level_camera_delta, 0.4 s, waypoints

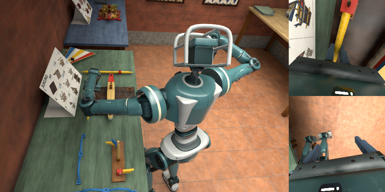R 492 770 1144, 0 100 0, 87 0 49, 110. L -281 1012 984, -18 98 -2, 98 18 10, 17. Base. Camera 1062, 7 70 71, 100 -9 0

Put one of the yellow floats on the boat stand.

L501505499501499501484 B500500500
